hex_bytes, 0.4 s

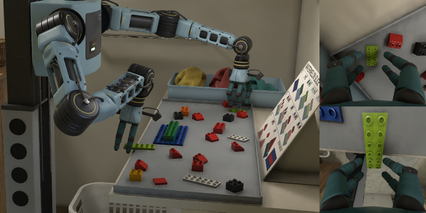R -96 542 1562, -21 98 1, -4 0 -100, 44, tips 19 -30 132, 19 30 131, -19 30 132, -19 -30 131. L 322 509 2005, 0 100 0, -56 0 -83, 46, tips 18 31 131, 19 -31 131, -19 -31 131, -19 31 131. Base. Camera 559, 1 26 97, 100 -3 0

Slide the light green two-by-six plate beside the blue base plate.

7FF8167DC8008008009BD800800800800800800800800800800800800800800800800800800971800800800800800800800800800800800800800800800
